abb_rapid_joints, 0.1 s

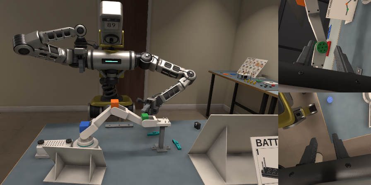R joints 113 49 -65 140 -47 104 13, 208 -161 327, 0 0 -100, 100 -6 0, 35. L joints 45 69 -91 126 -68 -40 -143, 437 154 143, 86 -51 -3, -5 -2 -100, 45. Torso joints 473. Base. Camera 1268 3 513, -95 14 -28, 14 99 4
T_ROB_R: MoveAbsJ [113.0,49.4,-64.8,139.7,-46.7,103.6,12.7], vmax, fine, tool0;
T_ROB_R: g_MoveTo 35.0;
T_ROB_L: MoveAbsJ [45.1,68.6,-91.2,125.7,-68.0,-40.2,-142.7], vmax, fine, tool0;
T_ROB_L: g_MoveTo 45.4;
Set_torso [472.5];
Set_base [0.0,0.0,0.0];

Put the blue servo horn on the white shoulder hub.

T_ROB_R: MoveAbsJ [113.0,49.5,-64.8,139.7,-46.8,103.7,12.6], vmax, fine, tool0;
T_ROB_L: MoveAbsJ [46.1,69.3,-92.9,132.7,-53.6,-34.8,-147.2], vmax, fine, tool0;
T_ROB_L: g_MoveTo 55.7;
Set_base [0.2,0.0,0.0];
